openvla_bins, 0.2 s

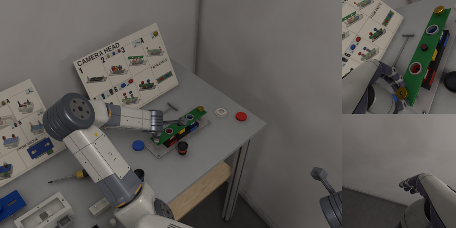R 434 290 868, 0 70 72, 95 -21 21, 96, tips 15 -12 123, 21 106 124, 4 106 125, -13 107 122, -28 104 102. L -55 87 1336, -1 70 71, 9 71 -70, 18, tips 15 -30 124, 24 -64 125, 6 -63 125, -10 -41 58, -21 -40 53. Base. Camera 1097, 0 -70 -72

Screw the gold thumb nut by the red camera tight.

128 128 128 128 128 128 255 128 128 128 128 128 128 128 128 128 128 128 128 128 128 128 128 128 128 127 165 168 8 128 128 128 128 128 128 128 128 128 128 127 127 128 128 128 128 128 128
